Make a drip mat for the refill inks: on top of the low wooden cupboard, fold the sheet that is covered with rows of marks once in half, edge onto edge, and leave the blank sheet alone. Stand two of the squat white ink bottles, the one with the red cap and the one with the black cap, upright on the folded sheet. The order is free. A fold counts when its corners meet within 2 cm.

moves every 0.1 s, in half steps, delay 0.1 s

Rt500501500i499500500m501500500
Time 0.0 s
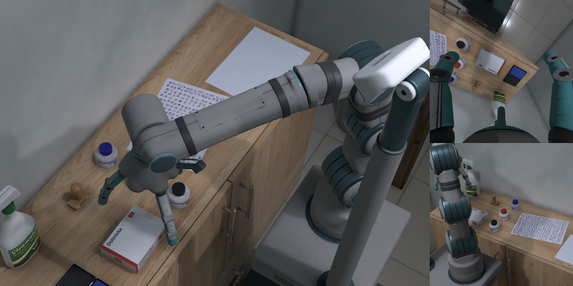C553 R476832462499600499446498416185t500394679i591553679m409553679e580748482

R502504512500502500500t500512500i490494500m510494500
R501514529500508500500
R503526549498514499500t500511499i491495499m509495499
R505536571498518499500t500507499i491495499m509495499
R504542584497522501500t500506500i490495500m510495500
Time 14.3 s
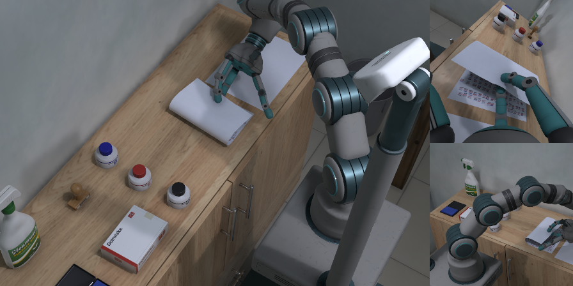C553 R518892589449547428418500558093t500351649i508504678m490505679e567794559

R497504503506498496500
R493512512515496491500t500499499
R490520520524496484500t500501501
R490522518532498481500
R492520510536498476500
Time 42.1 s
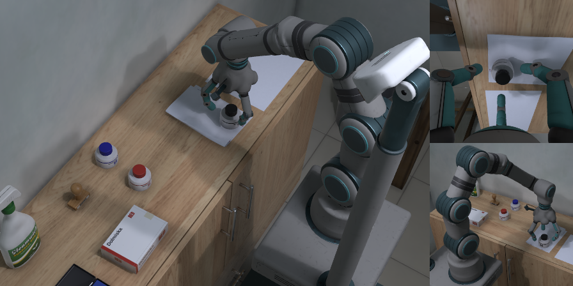C553 R523884578499600502454498589093t500444679i549528679m451528679e573754504

R433470442
R422492437
R419502434
R421504430
R421504428
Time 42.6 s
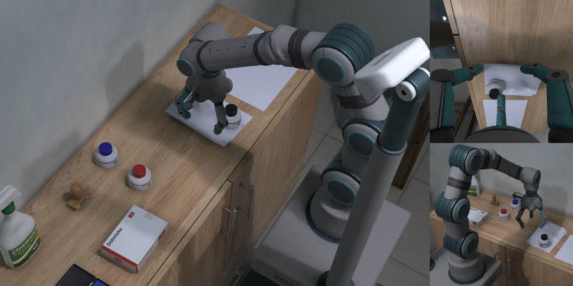C553 R503881560500600502454498589093t500444679i549528679m451528679e570754499

R421504428
R421504430
R420502432
R422504433
R420502432
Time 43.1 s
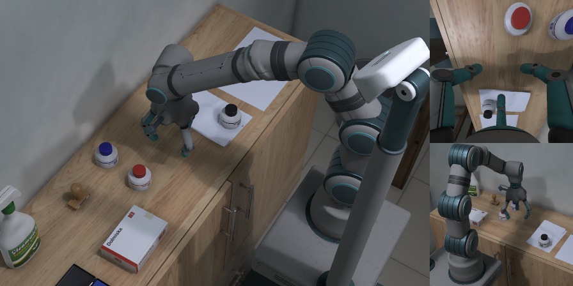C553 R481882541500600502454498589093t500444679i549528679m451528679e561756496

R422502433
R427504437
R440504447
R456502460
R475502477
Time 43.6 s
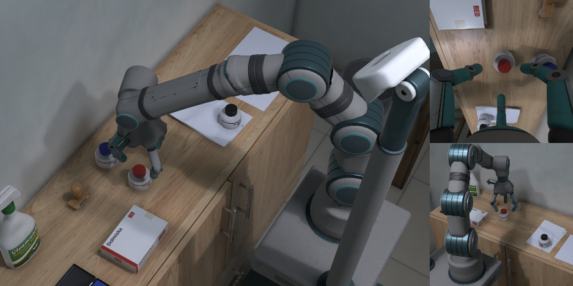C553 R464882526500600502454498589093t500444679i549528679m451528679e551760493

R490502492
R498500499
hold
hold
R501522498
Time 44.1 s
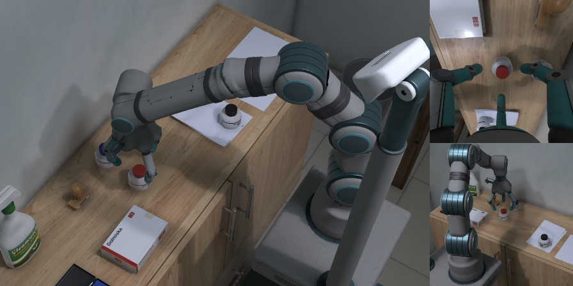C553 R462883524500600502454498589093t500444679i549528679m451528679e551760493

R501546498
R503564499
R500566500
R499556497
R497538497
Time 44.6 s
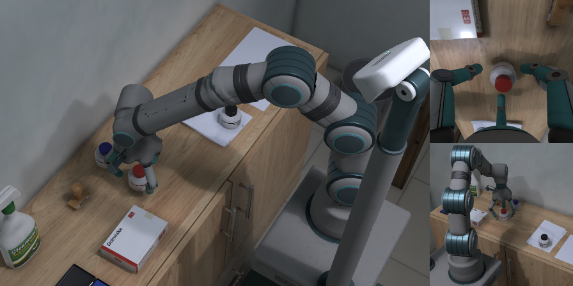C553 R463898524500600502454499589093t500444679i549528679m451528679e544765494

R498520499
hold
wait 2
Rt500505500i495497500m505497500
hold
Rt500505500m505497500
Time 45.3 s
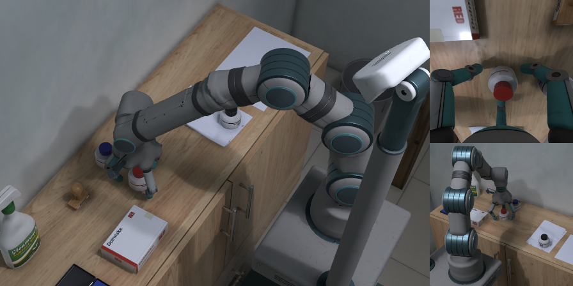C553 R462901524500600502454498589088t500446679i547527679m453527679e543766494

Rt500505500i495497500m505497500
Rt500505500i495497500m505497500
Rt500505500i495497500m505497500
Rt500505500i495497500m505497500
Rt500505500i495497500m505497500
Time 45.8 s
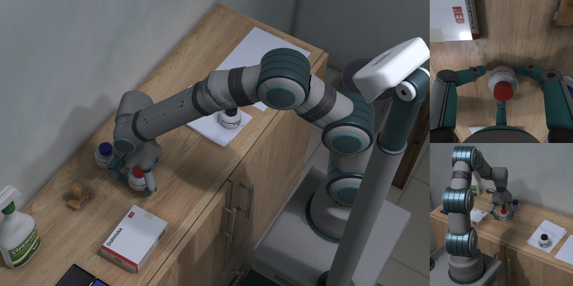C553 R462901524500600502454498589072t500454679i540523679m461523679e543766494

Rt500505500i495497500m505497500
Rt500505500i495497500m505497500
Rt500505500i495497500m502499500
Rt500505500i499500499m501500499
Rt500505500
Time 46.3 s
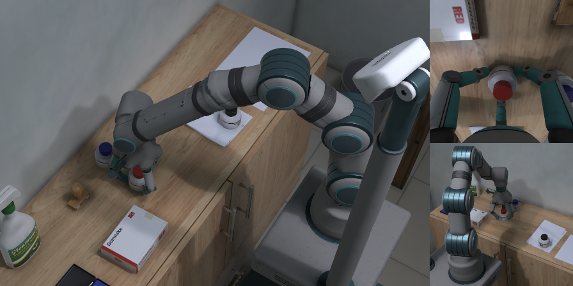C553 R462901524500600502454498589059t500462679i535519680m465519680e543766494

Rt500505500i500501499
Rt500500499i497499499m502499499
Rt500508497i486492495m514492495
Rt500516493i475485489m525485489
Rt500523489i469482483m532482483
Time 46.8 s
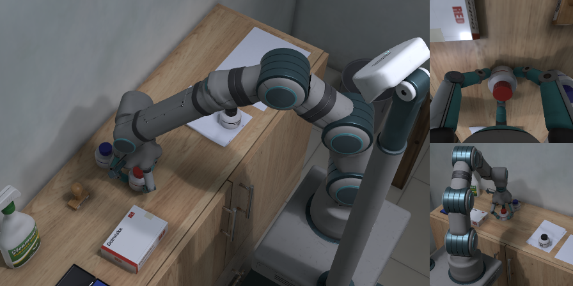C553 R462901524500600502454498589055t500465678i534519678m466519678e543766494

R502488501t500523489m531484484
R504468502i470483484
R509454519t500522490
R524452547
R537462572
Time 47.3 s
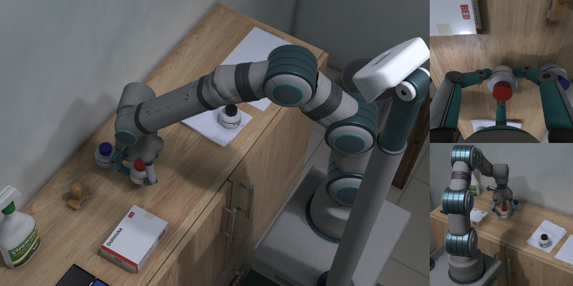C553 R465892529499600502454498589054t500466678i533519678m467518678e548762495

R545482586
R547496591
R549500592
R549498592
R549498592
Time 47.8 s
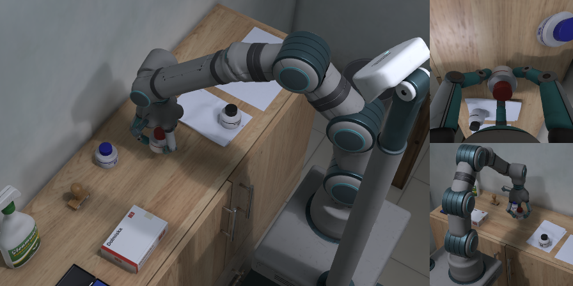C553 R478890553499600501454499589054t500466678i533519678m467518678e552761503

R550498594
R553498598
R553498598
R551496595
R547496591
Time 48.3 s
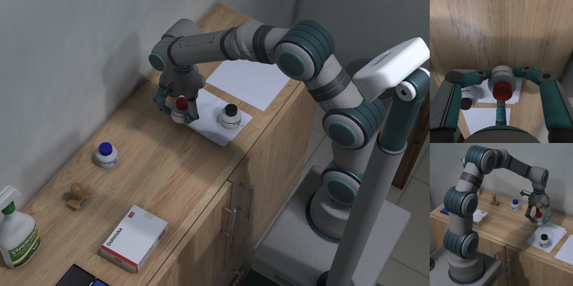C553 R492889580499600501454499589054t500466678i533519678m467518678e554763514

R539496588
R531504567
R519514538
R506516516
R500508504
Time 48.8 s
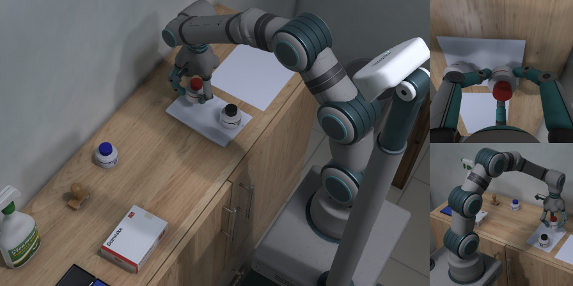C553 R499892595500600501454499589054t500466678i533519678m467518678e554767521

hold
hold
R500500500
R500510500
R500528504
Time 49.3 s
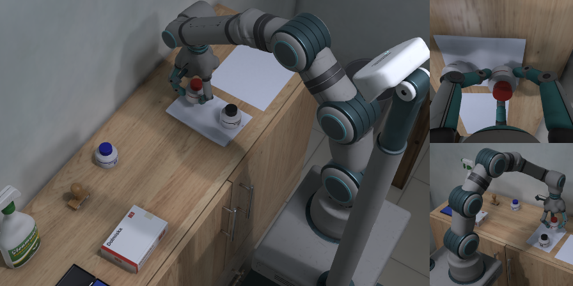C553 R499893595500600502454498589054t500466678i533519678m467518678e553767522

R502534505m531486484
R505528504
R507520503
R508516506
R507510505
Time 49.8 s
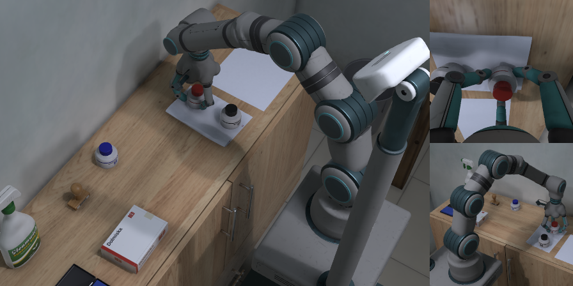C553 R501900597500600501454499589054t500466678i533519678m467519678e552770524

hold
R500500500
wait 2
Rt500511496i484491494m516492494
R500500500t500501500i499500500m501500500
Rt500498500i502501500m498501500
Rt500496500i503502500m497502500
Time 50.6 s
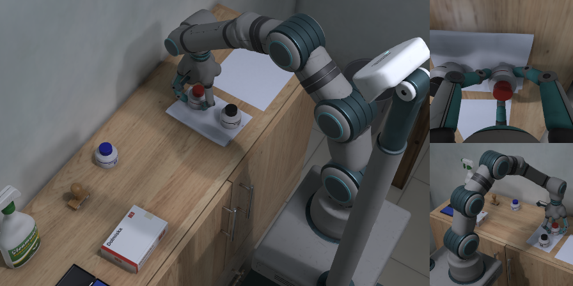C553 R501901597500600502454498589056t500465678i535519679m466519679e552770525

Rt500488500i508505500m492505500
Rt500478500i516510500m484510500
Rt500483500i512507500m488507500
Rt500491500i507504500m493504500
Ri501501500
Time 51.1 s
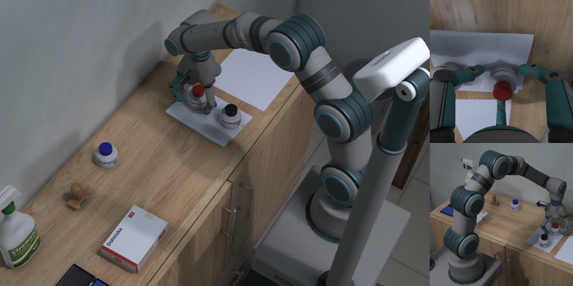C553 R501901597500600502454498589092t500444678i549528679m452528679e552770525

hold
R500488500
R500468500
R499440502
R500414500
R502398496
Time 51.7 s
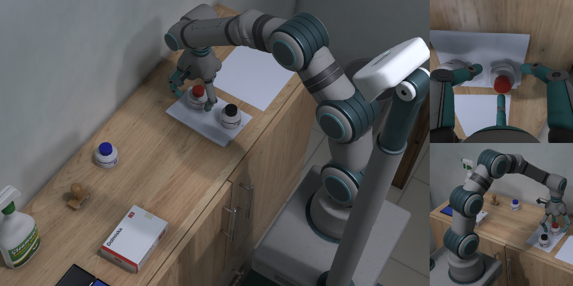C553 R501891597499600502454498589093t500444678i549528679m451528679e555766521

R499394491
R498402473
R497412449
R498428432
R497442425
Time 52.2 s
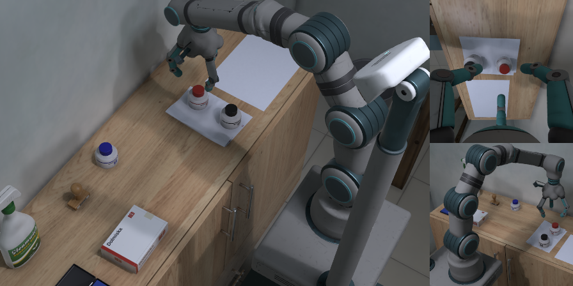C553 R501865589499600502454498589093t500444678i549528679m451528679e565756509

R496458431
R499472450
R499486471
hold
R501500498
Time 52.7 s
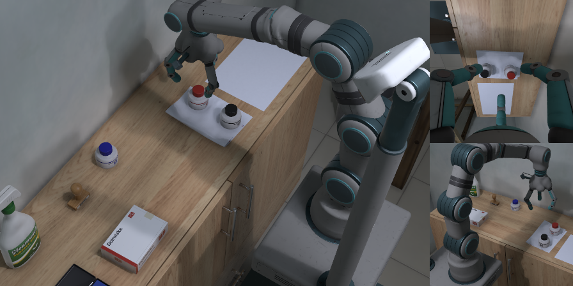C553 R500856575499600502454498589093t500444678i549528679m451528679e570753502

hold
hold
hold
hold
hold
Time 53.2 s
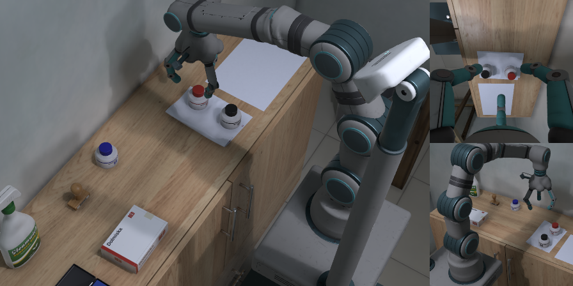C553 R500856575500600502454498589093t500444678i549528679m451528679e570753502

hold
hold
hold
hold
